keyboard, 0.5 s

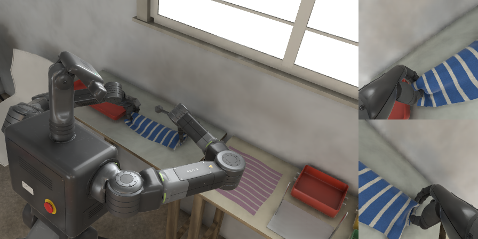R 88 950 1033, 0 100 0, 46 0 89, 38, tips 14 21 125, 23 73 125, 6 73 126, -10 40 66, -22 39 59. L -152 958 1150, 0 100 0, -45 0 -89, 3, tips 16 -38 123, 24 -57 125, 7 -54 124, -10 -43 56, -22 -42 51. Base. Camera 1757, 4 64 77, 100 -7 0

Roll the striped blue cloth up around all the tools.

R> a1 r6 s3 e6 z6 L> x3
